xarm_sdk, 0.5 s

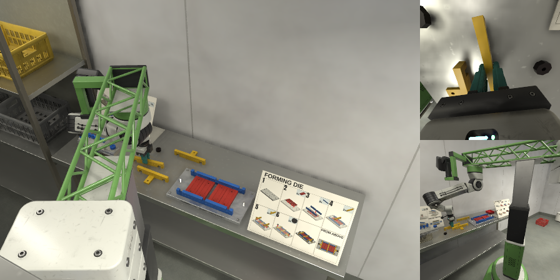R 668 58 29, 0 0 -100, 94 -33 0, 17. Base. Camera -844 -316 1475, 76 1 -65, 0 -100 -1
arm.set_servo_cartesian([668.1, 58.3, 28.7, 180.0, -0.1, 70.8])
arm.set_gripper_position(157)
base.move(0.0, 0.0, 0.0)

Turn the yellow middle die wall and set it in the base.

arm.set_servo_cartesian([668.2, 58.4, 40.3, 180.0, -0.1, 70.8])
arm.set_gripper_position(0)
